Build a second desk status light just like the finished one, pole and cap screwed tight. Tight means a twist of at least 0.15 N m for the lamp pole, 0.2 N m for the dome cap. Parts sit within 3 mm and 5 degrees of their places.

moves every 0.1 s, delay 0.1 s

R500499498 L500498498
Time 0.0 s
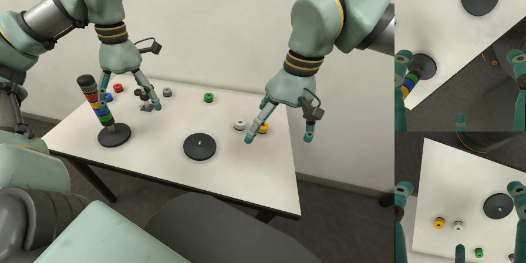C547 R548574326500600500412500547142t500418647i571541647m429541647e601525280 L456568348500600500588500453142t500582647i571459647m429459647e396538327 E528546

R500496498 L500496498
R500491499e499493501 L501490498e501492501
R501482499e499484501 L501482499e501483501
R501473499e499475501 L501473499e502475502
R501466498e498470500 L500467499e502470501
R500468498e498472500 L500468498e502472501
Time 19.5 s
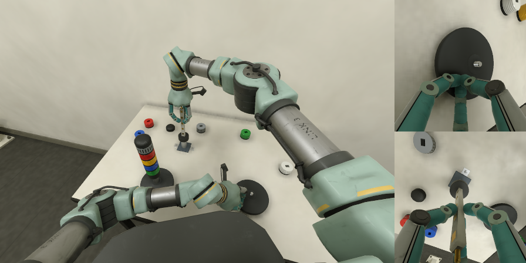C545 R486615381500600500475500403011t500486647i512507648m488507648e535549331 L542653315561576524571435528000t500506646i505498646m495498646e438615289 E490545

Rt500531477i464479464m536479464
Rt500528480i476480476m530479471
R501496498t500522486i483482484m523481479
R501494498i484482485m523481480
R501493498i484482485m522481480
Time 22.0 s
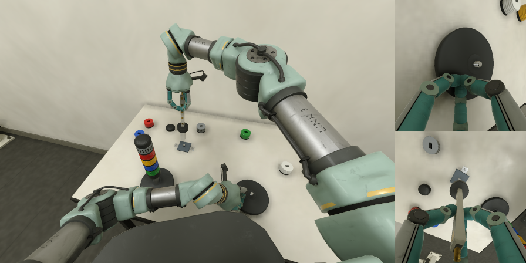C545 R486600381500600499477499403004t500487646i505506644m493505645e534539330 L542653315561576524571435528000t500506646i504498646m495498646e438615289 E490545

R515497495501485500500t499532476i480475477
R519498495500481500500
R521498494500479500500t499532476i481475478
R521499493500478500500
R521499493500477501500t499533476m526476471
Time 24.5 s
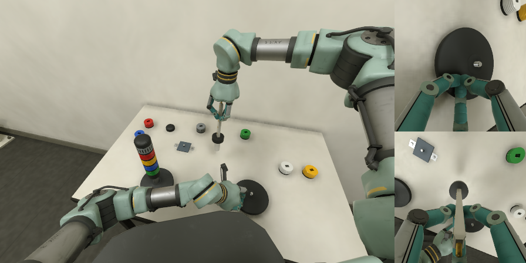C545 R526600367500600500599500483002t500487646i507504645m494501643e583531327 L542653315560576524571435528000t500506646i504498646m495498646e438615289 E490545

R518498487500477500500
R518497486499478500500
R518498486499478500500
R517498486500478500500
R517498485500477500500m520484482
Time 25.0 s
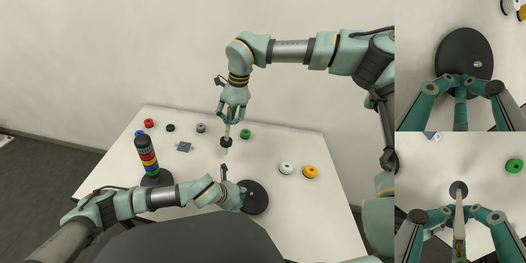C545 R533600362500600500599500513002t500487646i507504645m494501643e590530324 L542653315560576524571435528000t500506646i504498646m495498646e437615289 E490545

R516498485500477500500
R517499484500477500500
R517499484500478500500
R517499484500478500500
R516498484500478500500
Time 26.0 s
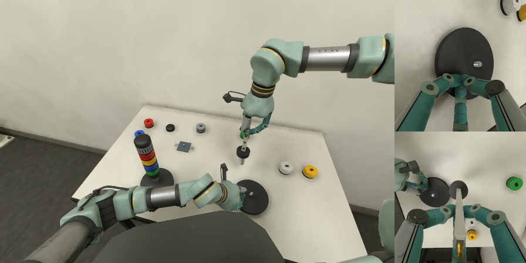C545 R547600350500600500568500573002t500487645i507504645m494501643e606528314 L541653315560576524571435528000t500506646i504498646m495498646e437615289 E490545

R511499484499478500500
R510499484500477500500m519485484
R509499484500477500500
R508499483500477500500
R507499484500478500500
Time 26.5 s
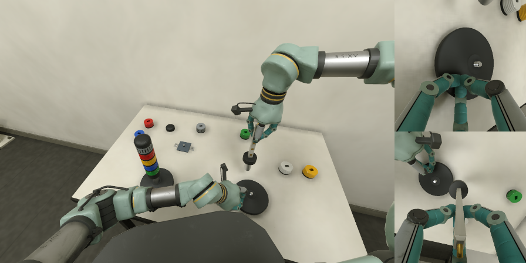C545 R551601343500600500540500591002t500487645i507504645m494501644e612528310 L541653315560576524571435528000t500506646i504498646m495498646e437615289 E490545

R507499483499478500500
R506500483499478500500
R505500482499477500500
R503501481499477501500t500534473i478472473m518485485
R502501480499477501500
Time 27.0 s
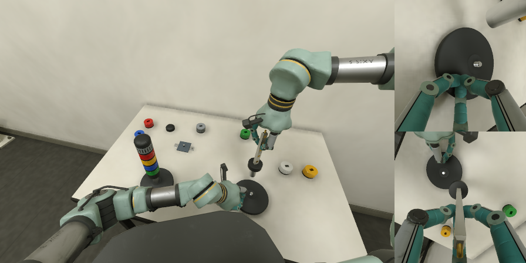C545 R553604336500600499508501600002t500487645i507504645m494501644e615532306 L540656315561576524571435527000t500506646i504498646m495498646e436618289 E490545

R502501479499478501500
R501501479499478501500
R500501479498478501500
R499501479498479501500
R498501481498480502500
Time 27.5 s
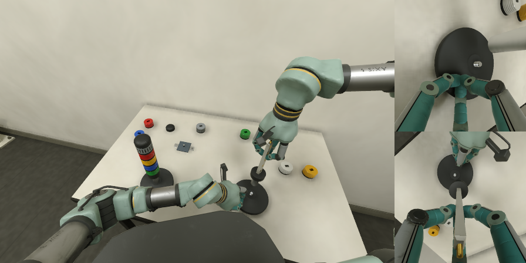C545 R553605327499600497475502597002t500487645i508504645m494501644e618532303 L540656315561576524571435527000t500506646i505498646m495498646e436618290 E490545

R498501483499483502500t500535472i477472472m517486485
R498500486499487501500
R498500490500491501500
R499499493500494500500
hold
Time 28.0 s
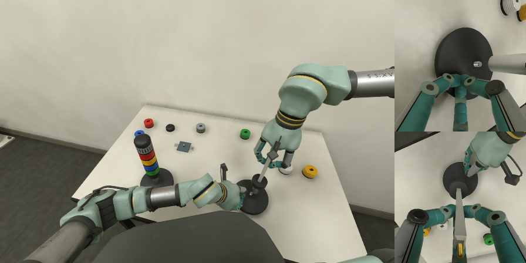C545 R552606321497600496455503589002t500487645i507504645m494501644e619533301 L540656315561576524571435527000t500506646i504498646m495498646e436618290 E490545

hold
hold
Rm516486486
hold
R498498500
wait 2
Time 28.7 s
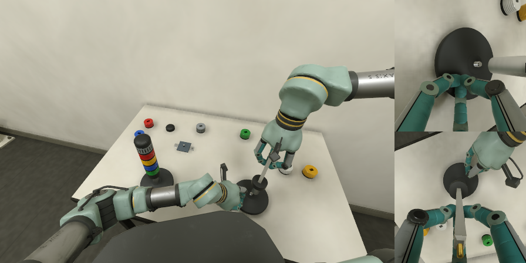C545 R553606321498600495453503588002t500487645i507504645m494501644e619533301 L540656315561576524571435527000t500506646i504498646m495498646e436618290 E490545

hold
R499499499
Rt500535471m516486487
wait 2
R500500500500500501500
R500502500
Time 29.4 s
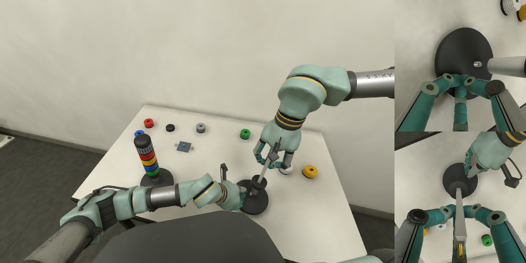C545 R552606321498600495453503588002t500487645i507504645m494501644e619533301 L540656315561576524571435527000t500506646i504498646m495498646e436618290 E490545

R500504500
R500505500500500501500
R500506500500500502500i476472471m515487488
R500506500
R500505500500500502500
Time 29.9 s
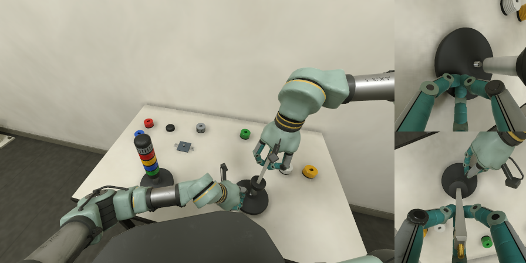C545 R552608321496600495453502588002t500487645i507504645m494501644e620535301 L540656315561576524571435527000t500506646i504498646m495498646e436618290 E490545

R500503500
hold
R499500499
hold
hold
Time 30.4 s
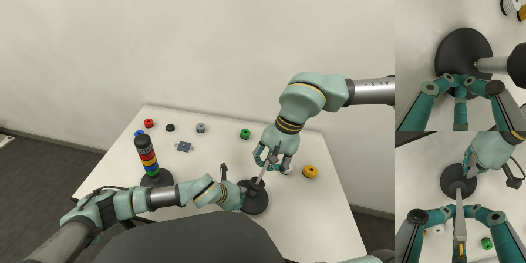C545 R552610321494600495453501588002t500487645i507504645m494501644e621536301 L540656315561576524571435527000t500506646i504498646m495498646e436618290 E490545

hold
R500499499
R500499499501500500500
hold
hold
hold
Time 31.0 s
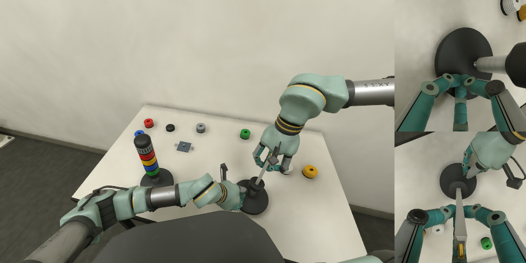C545 R552611321494600496453501588002t500487645i507504645m494501644e621536301 L540656315561576524571435527000t500506646i504498646m495498646e436618290 E490545

Rt500535470i476471470m514487489
R499500499
R499501499
R499502499
R500501499
R500502499
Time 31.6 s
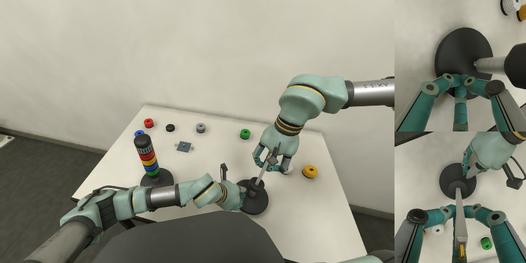C545 R552611321494600496453500588002t500487645i507505645m494501644e621537301 L540656315561576524571435527000t500506646i504498646m495498646e436618290 E490545

R500503499
R499504499
R499505499
R500505499500500500500
hold
hold
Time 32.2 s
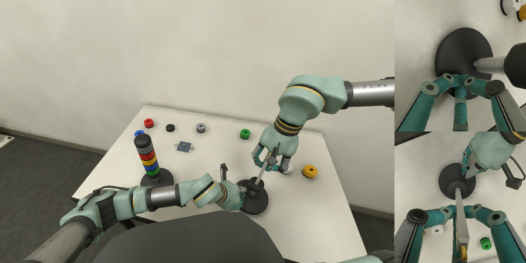C546 R552610321494600497454500589002t500488644i507505644m494501644e621535300 L541655315561576523571435527000t500506646i505498646m495498646e436616290 E490545

hold
R500503498
R501501498t500534472i475471470m514488490
R501499499
R500498500
hold
R499499501
Ri475470469m515488489
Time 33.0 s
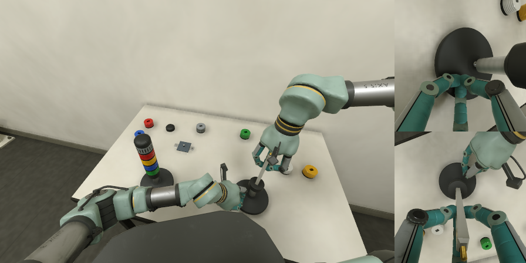C546 R553610321494600496454500589002t500488644i507505644m494501645e621535299 L540655315561576523571435527000t500506646i504498646m495498646e436616290 E490545

hold
hold
R499498499
R499497499
R499495499
R500495499
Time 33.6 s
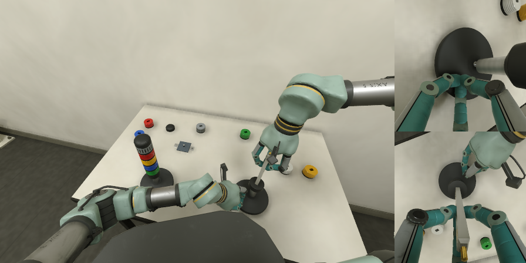C545 R552611322494600496453500588002t500488644i507505644m494501645e621537301 L540656315561576524571435527000t500506646i504498646m495498646e436618290 E490545

hold
R500497499
hold
hold
R499499498501500500500
R499499497503500500500
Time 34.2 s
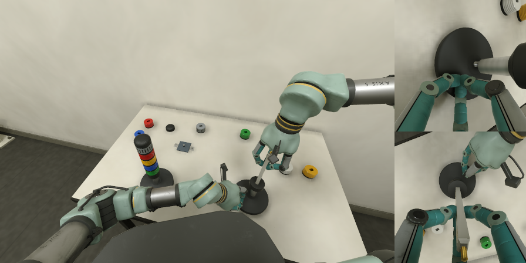C545 R552610322494600496453500588002t500488644i507505644m494501645e621536301 L540656315561576524571435527000t500506646i504498646m495498646e436618290 E490545

R499499496504500500500
R500499496t501534472m516489489
R500499497502500501500
hold
hold
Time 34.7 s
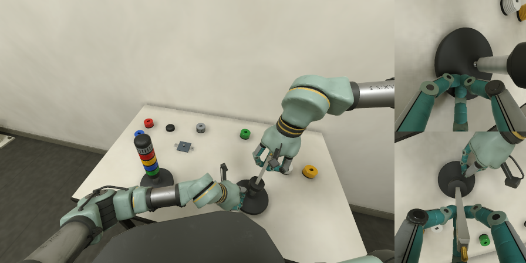C545 R552610321493600500453496588002t500488644i507505644m494502645e622537300 L540656315561576524571435527000t500506646i504498646m495498646e436618290 E490545

hold
R499499499501500499500
R499499499502500499500
hold
R499500499t501534472i474470468
R500501499
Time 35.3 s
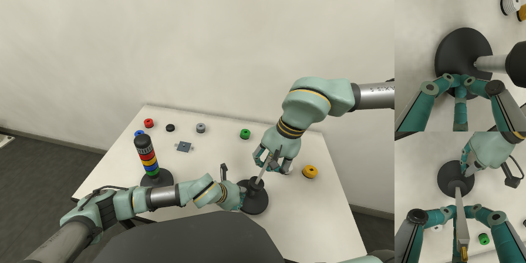C545 R552611321494600502453495588002t500488644i507505644m494502645e622537300 L540656315561576524571435527000t500506646i504498646m495498646e436618290 E490545

R500502499
R500503500
R499503500
R499502500
R498501499
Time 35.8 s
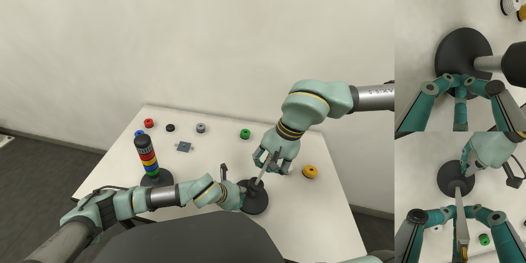C545 R552612321494600502453495588002t500488644i507505644m494502645e622538300 L540656315561576524571435527000t500506646i504498646m495498646e436618290 E490545

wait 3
R499500499
R499501499
hold
R499502499500501500500
R499502499500508500500t501534472m516490488
R500502499500516500500
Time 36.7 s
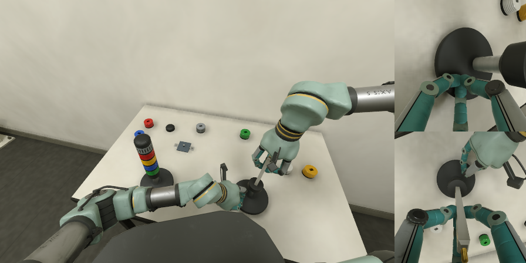C546 R553611321494600502455495589002t500488644i507505644m494502645e622536299 L540655315561576523571435527000t500506646i505498646m495498646e436616290 E490545

R500502498500522500500e499501501
R500502498500524500500
R500502498500525500500
R501502498500525500500
R501501498500525500500
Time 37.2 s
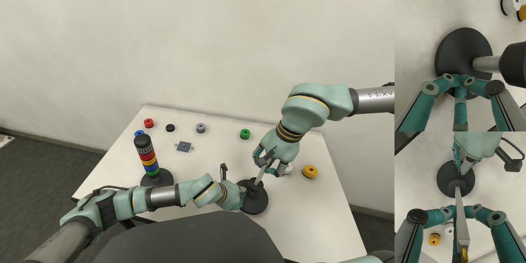C546 R553611321495600504485495599002t500488644i507505644m494502644e622537299 L540655315561576523571435527000t500506646i505498646m495498646e436616290 E490545

R501501498500525499500
R500501498500525499500
R500501498500525500500
R500502498500525500500
R500502498500525500500
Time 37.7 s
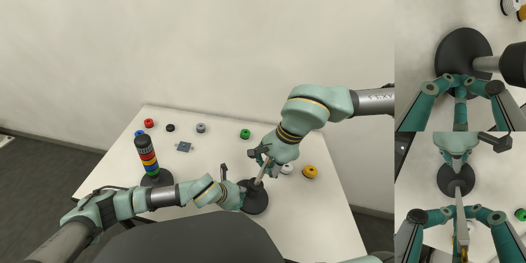C546 R554611320497600506521495598002t500488644i507505644m494502644e622538299 L541655315561576523571435527000t500506646i505498646m495498646e436616290 E490545

R500502498500525500500
R500502498500525500500t501534472i474470467m515490489
R501502498500525500500
R501502498500525500500
R501502498500525500500
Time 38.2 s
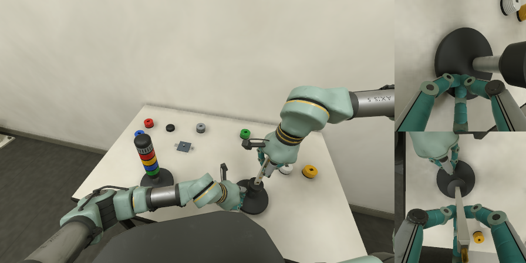C546 R554611320499600507554495584002t500488644i508505644m494502644e622539299 L540655315561576523571435527000t500506646i505498646m495498646e436616290 E490545

R500502498500525500500e496500504
R500502498499525499500
R500502498499525499500
R501502498499525499500
R501502498500525500500
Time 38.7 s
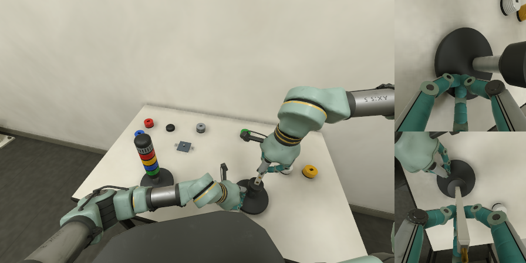C546 R554611319501600506580495560002t500488644i508505644m494502644e621539301 L541654315561576523571435527000t500506646i505498646m495498646e436616290 E490545

R500502498500525500500
R500502498500525500500
R500502498500525500500
R500502498500525500500t501534473m515491490
R500502498500525499500
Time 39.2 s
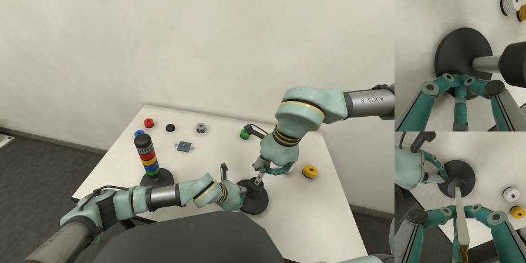C545 R555610318503600506596495529002t500488644i507505644m494502644e621540303 L541654315560576524571435528000t500506646i505498646m495498646e437615289 E490545

R501502498500525499500
R501502498500525499500
R501502498500525500500t501534473i473470467
R501502498499525500500t501534473
R501502498499525500500t501534473
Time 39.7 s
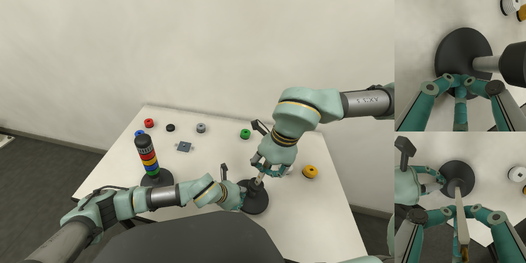C545 R555610318505600505600495494002t500488644i508505644m494502644e620541305 L541654315561576524571435528000t500506646i505498646m495498646e437615289 E490545

R501502498499526500500t501534473
R500502498500526500500t501534473
R500502498500526500500t501534473
R500502498500524499500t501534473
R501502498499517499500t501534473
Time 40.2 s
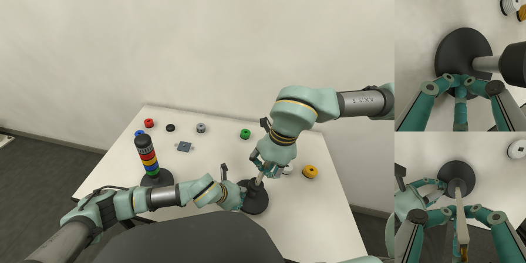C545 R554610317506600503591496458002t500488644i507505644m494502644e619543306 L541654315561576524571435528000t500506646i505498646m495498646e437615288 E490545

Rt501534473
Rt501534473
Rt501534473
Rt501534473
R502502498500502500500t501534473
R501502498500509500500t501534473e499500501
R501502498499516500500t501534473
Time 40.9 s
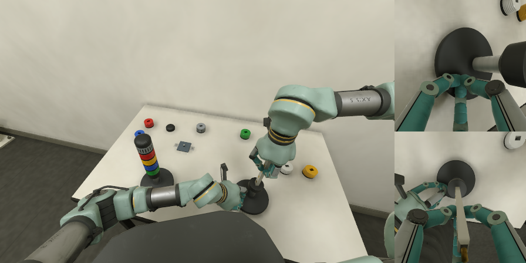C545 R554610317507600502586495448002t500488644i507505644m494502644e619544306 L541654315561576524571435528000t500506646i505498646m495498646e437615288 E490545

R501502498499522499500t501534473
R500502498499524499500t501534473
R500502498499525499500t501534473
R500502498499526500500t501534473
R500502498500526500500t501533473
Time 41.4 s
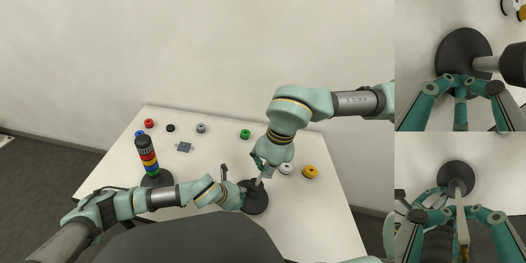C545 R553611317507600500568495427002t500488644i507505644m494502644e618545307 L541654315561576524571435528000t500506646i505498646m495498646e437616288 E490545

R500502498500525500500t501533473
R500502498500525500500t501533473
R500502498499525500500t501533473
R500502498499525500500t501533473
R500502498499525499500t501533473m515492490
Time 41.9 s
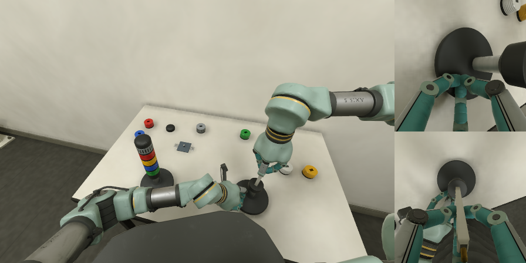C545 R553611317506600498537496407002t500488644i507505644m494502644e618547307 L541654315561576524571435528000t500506646i505498646m495498646e437616288 E490545

R500502498499525499500t501533473
R500502498499525499500t502533473
R501502498499525500500t502533473
R501502498499525500500t502533473
R501502498499525500500t502533473
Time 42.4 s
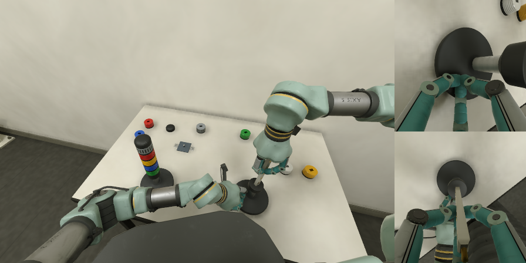C545 R553610318505600496502495400002t500488644i507505644m494502644e618549308 L542654315560576524571435528000t500506646i505498646m495498646e438615289 E490545

R501502498499525499500t502533473e502504499
R500502498500525499500t502533473
R500502498500525499500t502533473
R500502498499525500500t502533473
R501503498499525500500t502533473
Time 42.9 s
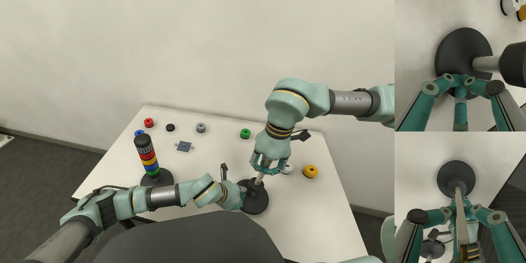C545 R552609318503600494467496406002t500488644i508505644m494502644e619549308 L542653315561576524571435528000t500506646i505498646m495498646e438615289 E490545

R500502498499525500500t502533473
R500502497500525500500t502533473
R500502497499525500500t502533473
R501502498499525500500t502533473
R500502498499525499500t502533473
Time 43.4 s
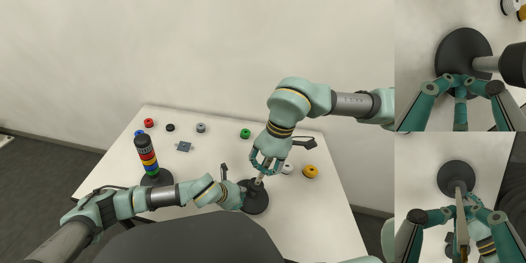C545 R552609319501600494435496424002t500488644i507505644m494502644e620552307 L542653315560576524571435528000t500506646i504498646m495498646e437615289 E490545

R500502498499525499500t502533473
R500502498499525499500t502533474
R500502498499525500500t502533474
R500502498500525500500t502533474
R500502498500525500500t502533474
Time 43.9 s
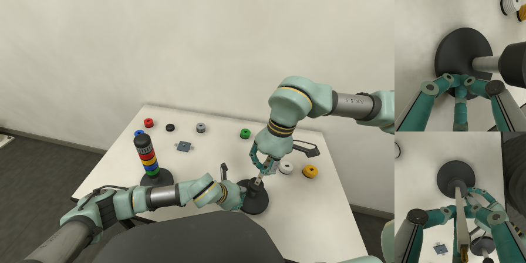C545 R550613320498600493411495455002t500488644i507505644m494502644e619557305 L540656315561576524571435527000t500506646i505498646m495498646e436618290 E490545

R500502498500525500500t502533474
R500502498499525500500t502533474e503503497
R500502498499525500500t502533474
R501502498499525500500t502533474
R501502498500525500500t502533474
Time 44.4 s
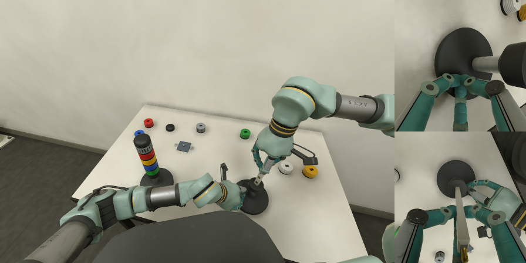C545 R550613320496600494401495487002t500488644i507505644m494502644e620558304 L540656315560576524571435527000t500506646i504498646m495498646e436618290 E490545

R501502498500525500500t502533474m514492491
R500502498500525500500t502533474
R500502498499524500500t502533474
R500502498499517500500t502533474
Rt502533474
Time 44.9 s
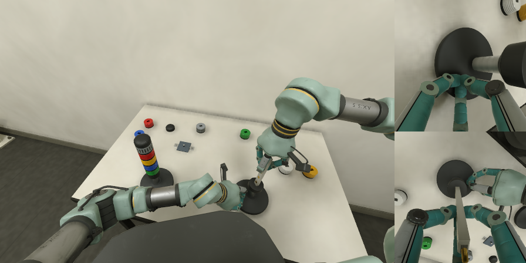C545 R551613321494600496403495523002t500488644i507505644m494502645e621561303 L540656315561576524571435527000t500506646i505498646m495498646e436618290 E490545

Rt502533474
Rt502533474
Rt502533474
Rt501526482i475477474m511494493
Rt500510495i491491494m504498498
Rt500499500i501500500m499500500
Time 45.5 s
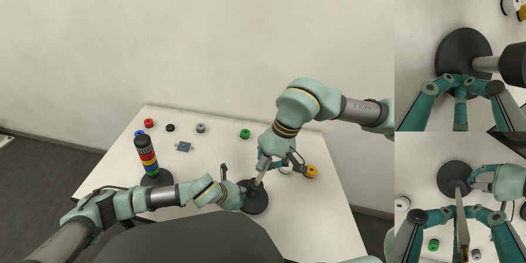C545 R551613321494600496405495530002t500488644i507506644m494502645e622561303 L540656315561576524571435527000t500506646i505498646m495498646e436618290 E490545

Rt500498500i502500500m499501500
R499503498t500497500i503501500m498502500
Rt500497500i504501500m497502500
Rt500486501i515507501m483510501
Rt500479501i517509501m481512501
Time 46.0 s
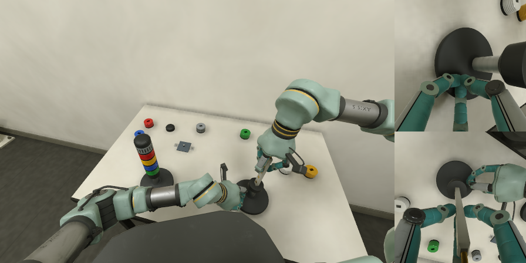C545 R551614321494600496405495530010t500484645i510507645m491504645e622561302 L540656315561576524571435527000t500506646i505498646m495498646e436618290 E490545

Rt500486501i514507501
Rt500496501m492505501
R499499499500500499500
R500499497501499498500
R500499495502497496500
